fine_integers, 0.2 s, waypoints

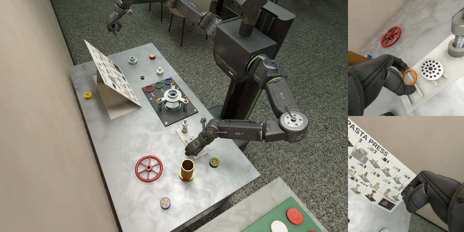R 597 -417 313, 0 0 -100, 100 -9 0, 0, tips 18 37 68, 14 41 105, 5 36 62, -8 34 56, -19 32 50. L 482 282 19, -17 -7 -98, -99 3 17, 40, tips 13 -14 104, 20 -67 105, 5 -66 105, -8 -34 50, -17 -33 45. Base. Camera 783 643 916, -28 -53 -80, -89 46 0
59736,-41741,31277,-23167,-21219,52,0,1787,3702,6764,1437,4050,10472,492,3648,6209,-822,3385,5585,-1912,3213,4985,48242,28201,1868,20729,-21278,-1045,4019,1258,-1362,10422,2041,-6653,10545,511,-6629,10529,-808,-3352,4986,-1748,-3272,4510,0,0,0

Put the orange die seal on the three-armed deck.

59732,-41750,31274,-23145,-21249,59,0,1777,3684,6712,1410,4041,10469,565,3690,6207,-821,3392,5586,-1911,3214,4977,48330,28191,2308,20727,-21271,-1046,2522,1346,-2012,10337,1917,-6078,10431,502,-6230,10419,-819,-3369,4958,-1725,-3266,4558,4,10,7
